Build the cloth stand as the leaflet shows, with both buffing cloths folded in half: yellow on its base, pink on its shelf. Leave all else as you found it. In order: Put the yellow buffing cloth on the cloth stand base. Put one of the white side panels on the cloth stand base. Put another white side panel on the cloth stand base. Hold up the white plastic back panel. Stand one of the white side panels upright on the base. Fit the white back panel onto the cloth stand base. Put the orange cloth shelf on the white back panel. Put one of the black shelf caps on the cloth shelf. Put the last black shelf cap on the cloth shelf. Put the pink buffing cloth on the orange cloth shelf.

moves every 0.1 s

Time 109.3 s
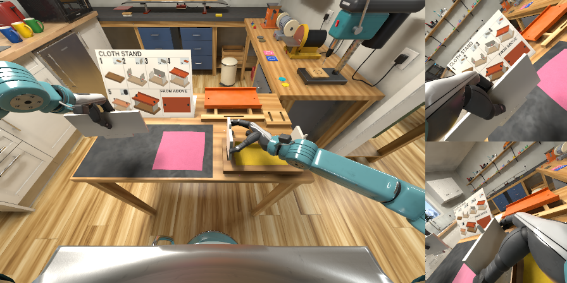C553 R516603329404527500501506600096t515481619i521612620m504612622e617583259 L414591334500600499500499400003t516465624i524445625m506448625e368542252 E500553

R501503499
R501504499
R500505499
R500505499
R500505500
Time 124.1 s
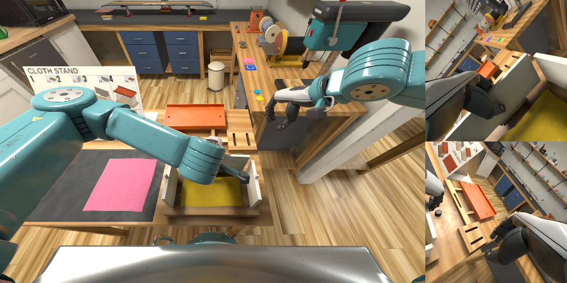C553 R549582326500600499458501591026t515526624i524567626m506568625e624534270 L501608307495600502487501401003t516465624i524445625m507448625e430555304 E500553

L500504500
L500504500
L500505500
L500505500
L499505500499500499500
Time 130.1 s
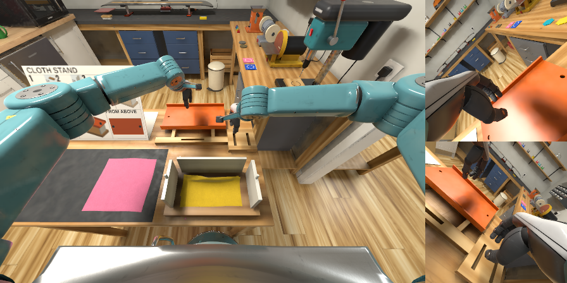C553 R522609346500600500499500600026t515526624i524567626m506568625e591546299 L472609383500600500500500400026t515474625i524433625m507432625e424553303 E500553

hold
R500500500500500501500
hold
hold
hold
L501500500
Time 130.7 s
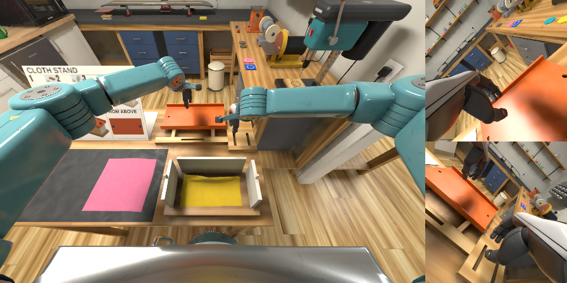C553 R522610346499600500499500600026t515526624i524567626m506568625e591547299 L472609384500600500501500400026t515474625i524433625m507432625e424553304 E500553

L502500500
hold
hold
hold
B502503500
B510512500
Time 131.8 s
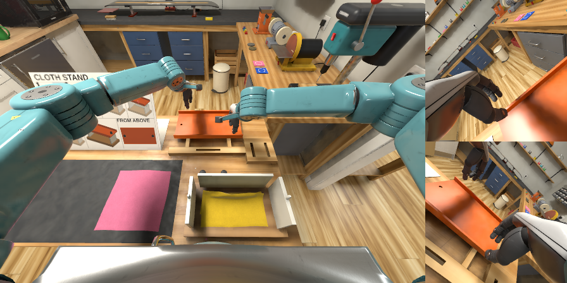C553 R522610346500600500499500600026t515526624i524567626m506568625e593547297 L472610383501600499501499400026t515474625i524433625m507432625e427553302 E500553

R502499498500500500500
hold
hold
hold
hold
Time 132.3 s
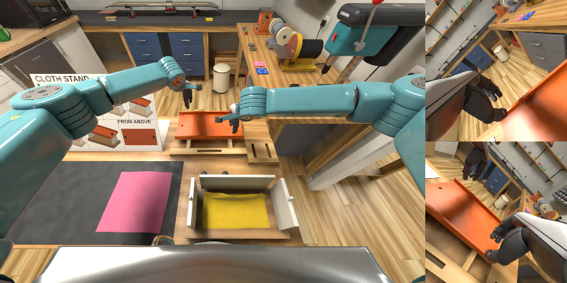C553 R522610346500600500499500600026t515526624i524567626m506568625e591547299 L472609384500600500501500400026t515474625i524433625m507432625e425553304 E500553

hold
hold
R501509500 L499509501
R502519501t500501500i500499499m500498500 L498520503t500498500i499501500
R502525501t500504499i500497499m500499499 L499526503m500501500
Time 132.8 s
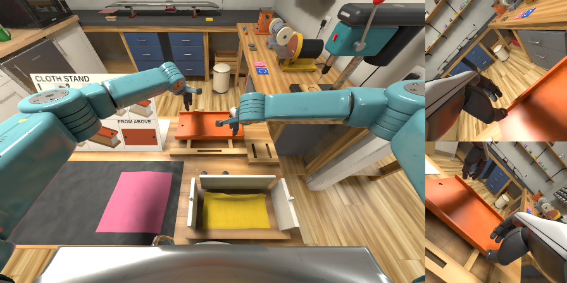C553 R522615346500600500499500600025t515527624i524566625m506567625e591549299 L472615384500600499501499400025t515474625i524433625m507432625e426555303 E500553

R501525500t500502500i500499500m500499500 L500525501501500501500m500502500
R500520499t500503500i500499500 L499520500i500501500
R499513500t501507498i500497499m500497499 L498513500
R500507500t500499500i500501500m500499500 L499506500
Ri500501501m500500501
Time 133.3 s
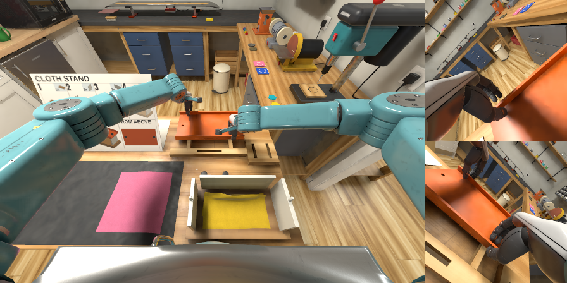C553 R522623346500600500499500600018t516531623i524565625m506565624e590554298 L471623385499600500501500400023t515472625i524434625m507434625e428560303 E500553

Ri500502501
Rt500500501i500498500m500499501 Lt500497500i500503500m500502500
Rt500503501i500494500m500495500 Lt500495500i500505500m500505500
Rt500504501m500494500 Lt500495500i500505500
Rt500505500i500495500m500494500 Lt500495500i500505500m500505500
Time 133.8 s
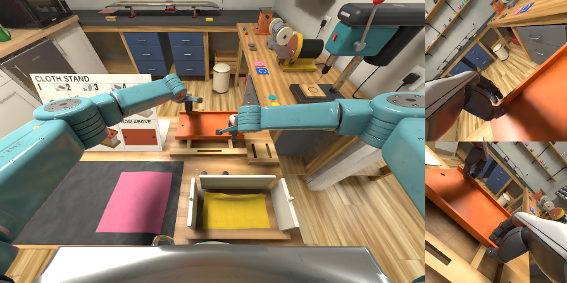C553 R522623346500600500499500600015t515531625i524561626m506561626e590554298 L471623385499600500501500400014t515468625i524439626m507439625e428560303 E500553

Rt500506500i500494500m500494500 Lt500495500i500505500m500505500
Rt500506500i500494500m500494500 Lt500495500i500506500m500505500
Rt500505500i500494500m500494500 Lt500500499i500506500m500505500
Rt500506500i500494500m500494500 Lt500501500i500506500m500505500
Rt500505498i499497498m500498498 Li500505500m500505500
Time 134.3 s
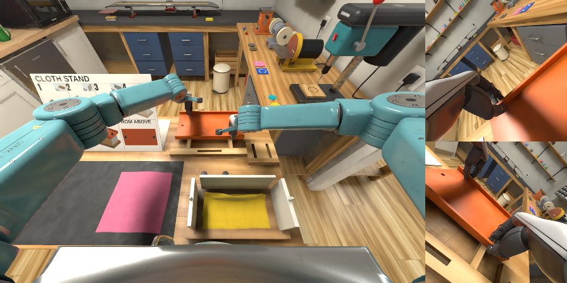C553 R522622346500600500499500600003t516536625i524554627m506554627e590554298 L471622385499600500501500400005t515466625i524447626m507446625e428560303 E500553

Rt501514494i498493496m500495496 Lt500496499i499503499m500501499
Rt502522490i497490495m499491494 Lt501486496i498506497m499504497
Rt502524490i497489495m499490495 Lt502478492i497510495m499507495
Rt502522491m499490495 Lt503476491i498510495m499508496
Lt503475490i498510495m499509496
Li497511495
Rt503522491
Li497510495
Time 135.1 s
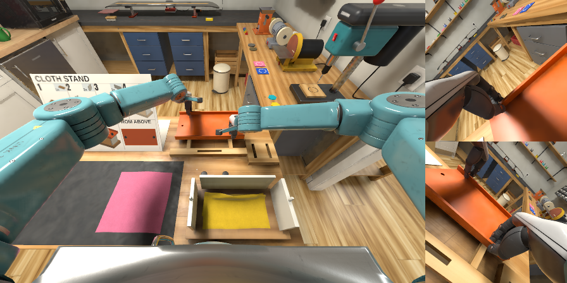C553 R522623346500600500499500600000t515539624i523554625m506554625e590555298 L471622385499600500501500400000t515465624i523450626m506449624e428560303 E500553

hold
hold
R500488500e501491501 L500488500
R500475501e502483502 L501474500
R500465501e503479501 L500463500
R500461500e504478500 L500460499
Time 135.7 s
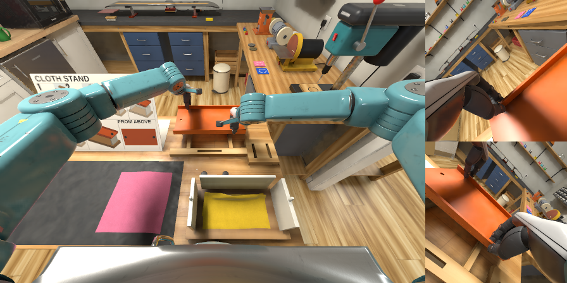C553 R522612346500600500499500600000t515539624i522554625m506554625e591549299 L471611385499600501501501400000t515465624i523450626m506449624e426556303 E500553

R499459496 L501458494
R498461490 L500460487e485478499
R497464481 L499464478
R496468472 L499470471
R495475464500501500500 L499478464
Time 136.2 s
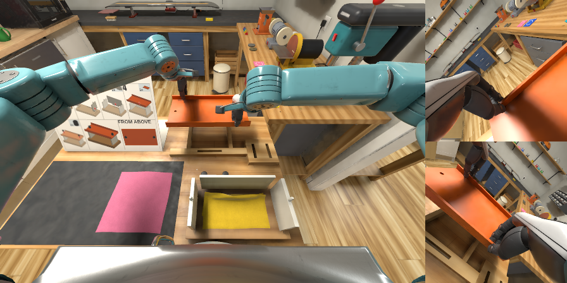C553 R522593336500600500499500600000t515538624i522554625m506554625e594539298 L470592374499600501501501400000t515465624i523450626m506449624e416546302 E500553

R494483459e498489500 L499485459499501499500
R494489456e496489501 L498489455
R494491455 L498491455e477493489
R495492456499501500500 L498492456499501500500e480493489
R497493460 L499493460e485494491
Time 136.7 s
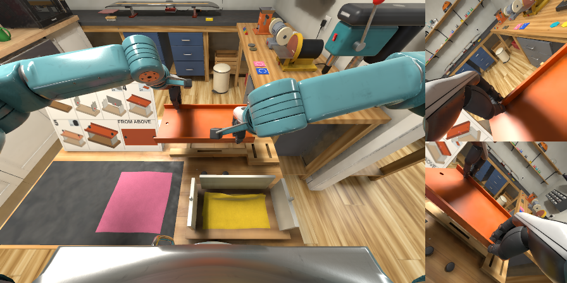C553 R519587313500600500501500600000t515538624i522554625m506554625e592533298 L469587352500600501500501400000t514465624i523450626m506449624e402542296 E500553

R497494471 L500495471
R498496483 L500498483
R499498492 L501500492
L501500497499501500500
Lt502475490i498510495
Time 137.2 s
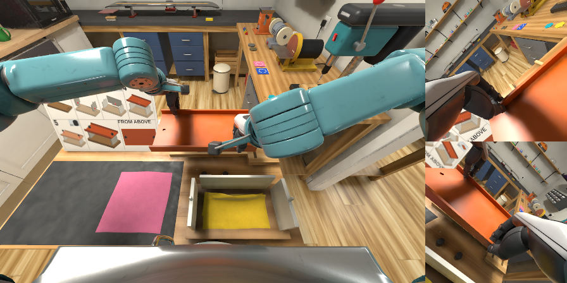C553 R519586306500600500501500600000t515538624i522554625m506554625e589532299 L468586345500600500499500400000t515465624i523450626m506449624e399541294 E500553

hold
B499499500
B493496500
B483491500
B471486500
B460480500
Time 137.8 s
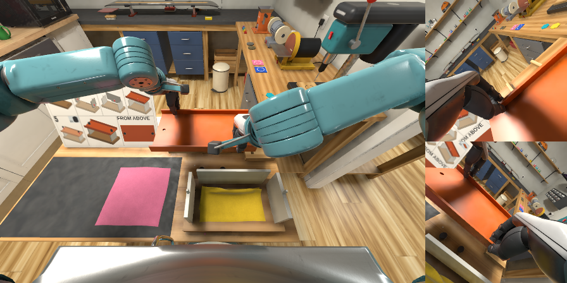C553 R519586306500600499501501600000t515538624i522554625m506554625e590532298 L468586345500600500499500400000t514465624i523450626m506449624e399541293 E500553

B452476500
B448474500
B447473500
B448474500
B452476500
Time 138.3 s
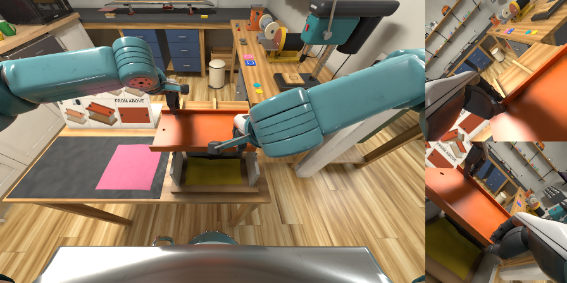C553 R519586306500600500501500600000t515538624i522554625m506554625e589532299 L468586345499600500499500400000t514465624i523450626m506449624e399541294 E500553

B460480500
B470485500
B481491500
B493496500
hold
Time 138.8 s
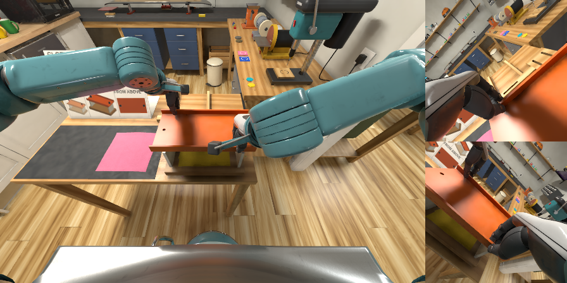C553 R519586306500600500501500600000t515538624i522554625m506554625e589532300 L468585345499600500499500400000t514465624i523450626m506449624e399541295 E500553

hold
hold
hold
hold
Li498509496
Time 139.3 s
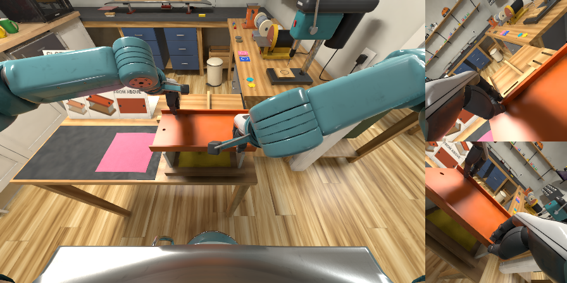C553 R519586306500600500501500600000t515538624i522554625m506554625e589532299 L468586345500600500499500400000t514465624i523450626m506449624e399541294 E500553

hold
Rt505522490i499490496
hold
hold
R499501500 L501502500
R498503500 L501504499
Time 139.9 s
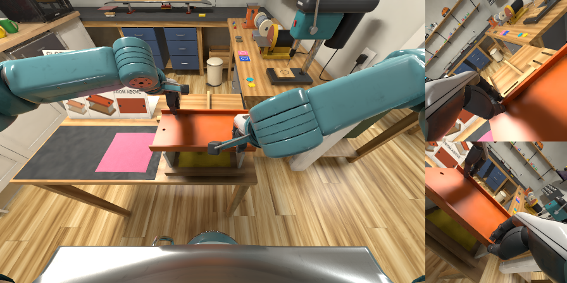C553 R519586306500600500501500600000t515538624i524553625m506554625e589532299 L468586345499600500499500400000t514465624i523450626m506449624e399541294 E500553

R498505499 L501505499
R498505499 L501505499
R499504499 L501505498
R499504499 L501505498
hold
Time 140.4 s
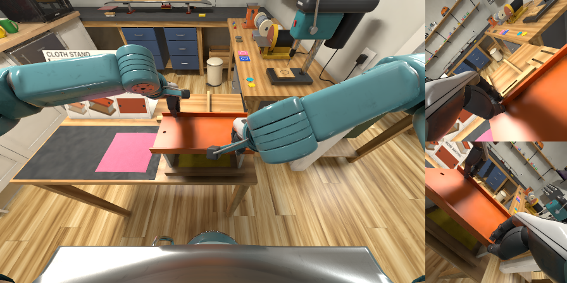C553 R518589305500600500501500600000t515538624i524553625m506554625e589534300 L468589345499600500499500400000t514465624i523450626m506449624e399543294 E500553

R499501500 L501501499
hold
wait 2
R499501501 L501501500
R498503501 L501502500
R498504501 L501504499
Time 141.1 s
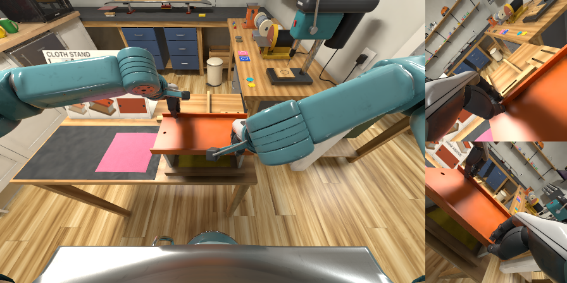C553 R518590305500600500501500600000t515538624i524553625m506554625e588534300 L468590345499600500499500400000t514465624i523450626m506449624e399543294 E500553

R499505500 L501505499
R499505500 L501506499
R499506500 L501506500
R499506501 L501506500
R499506501 L501505499
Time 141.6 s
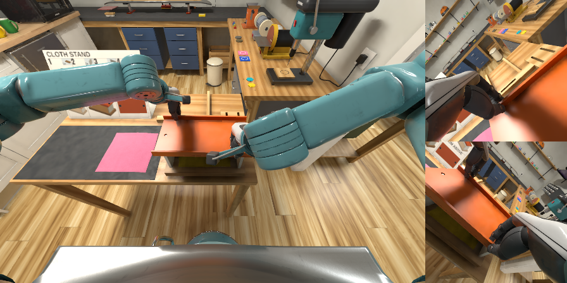C553 R518593305500600500501500600000t515538624i524553625m506554625e588536300 L468593345499600500499500400000t514465624i523450626m506449624e399545294 E500553

R500505500 L501505499
R499505500 L501505499
R499506500 L501505499
R499506501 L501505499
R499506500 L502505499
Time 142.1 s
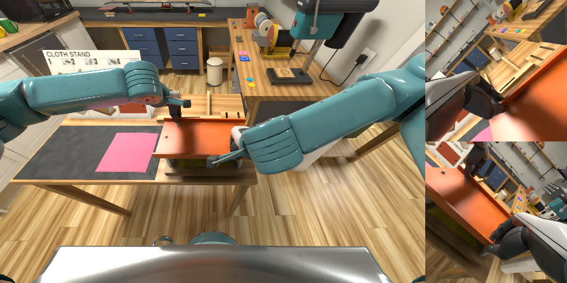C553 R518596305500600500501500600000t515538624i524553625m506554625e588539300 L468595345499600500499500400000t514465624i523450626m506449624e399546294 E500553

R499505500 L502505499
R499503501
R500500500 L500499500
L501499500
hold
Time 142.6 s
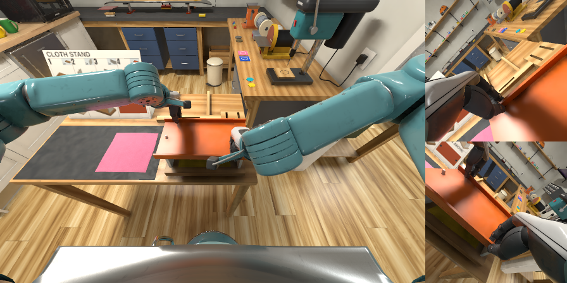C553 R518597305500600500501500600000t516538624i524553625m506553624e588539300 L468596345499600500499500400000t514465624i523450626m506449624e399547294 E500553

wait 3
R499500501t502515495i499494498m499494497 L501500499t502483494i499503499m500505498
Rt501504499i500499499m500499499 Lt500496499i500501500m500501500
Rt500499500i500501500m500501500 Lt500501500i500499500m500499500
Rt500499500i500502500m500502500 Lt500502500i500499500m500499499
Rt501499499i500502500m500502500 Lt500502499i500498500m500498499
Rt501499499i500503500m500503500 Lt500502500i500496501m500497500
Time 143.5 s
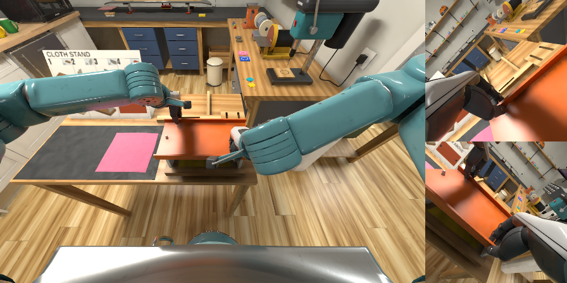C553 R518597305500600500501500600005t515535624i524555625m506555624e588539300 L468596345500600500499500400004t514468625i523449626m506447624e399547294 E500553

Rt501494499i500508500m500508500 Lt500505500i500489501m500492501
Rt500489500i500511500m500511500 Lt501511500i501481500m500487501
Rt500491501m500509501 Lt501508500i500483499
Rt500496501 Lt501503500i501491499
Lt501498500
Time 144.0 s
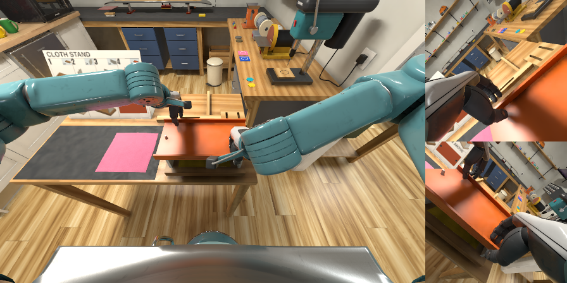C553 R518597305500600500501500600026t515525624i524566625m506566625e588539300 L469596345500600500499500400029t515477624i523431626m506434625e399547294 E500553

Rt500501500m500501500
Lt500498500i500501500
hold
R500497500 L500496500
R500487500 L501486500
R500478501500498500500 L502477499500502500500m500499501
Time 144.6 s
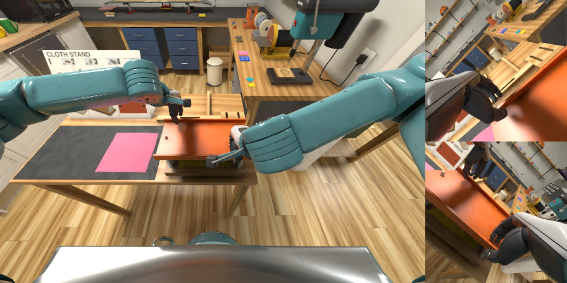C553 R518594305500600500501500600026t515526624i524567625m506567625e588538300 L469593345500600500499500400026t515474624i524433626m506433625e399546294 E500553

R501476503500492501500 L504476497500508500500
R503480505499487501500i500501500 L505481495500514500500m500499500
R503489506499484501500 L506490494500517500500
R502497507499482502500t500499500m500501500 L506497494500518500500t500501500i500499500
R502501507498482502500 L506500493500518500500
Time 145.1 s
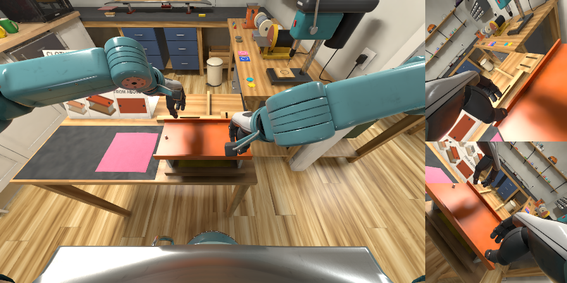C553 R519586308498600499481501598026t515526624i524568625m506567625e598535295 L471585343500600501478500402026t515474624i524433626m506432625e396543292 E500553

R503500507498483502500 L506501493500518500500m500499500
R503499507498483502500e521502485 L506501492500518500500e492498495
R503500508499482502500i500501500e520501486 L505500493500518500500
R503501508499482502500 L505500493500518500500
R503501508499483502500 L506500493499518499500t500501500i500499500m500499500
